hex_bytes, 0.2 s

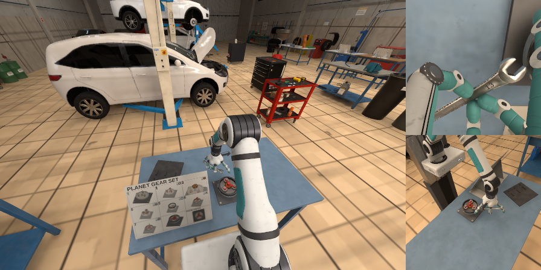R 85 801 610, 2 100 -3, -61 -1 -79, 11, tips 0 -14 132, 101 -33 139, 7 11 132, -8 11 132, -101 -33 138. Base. Camera 883, 0 63 78, 100 0 0

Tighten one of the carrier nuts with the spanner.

98387773E8C782B7F2FFF800800800800800800800800800800800800800800800800800800
